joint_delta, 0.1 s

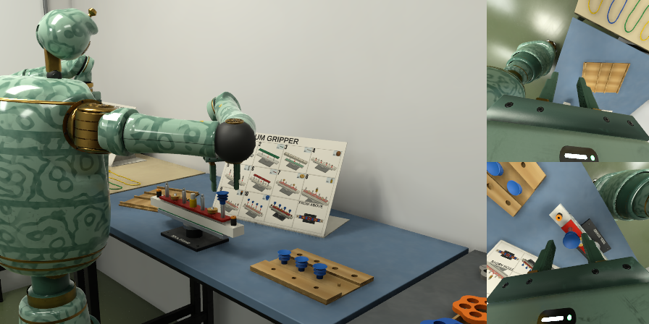R joints 89 60 -79 122 -130 118 -42, 400 -258 192, 0 0 -100, -90 44 0, 51. L joints 151 86 -119 137 160 -131 21, 283 346 289, -1 -1 -100, 98 18 -1, 37. Torso joints 357. Base. Camera -465 -1358 586, 63 74 -23, 76 -65 -1

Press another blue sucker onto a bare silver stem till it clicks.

R538542497472517524420500 L500499500500500501500500 B500500500
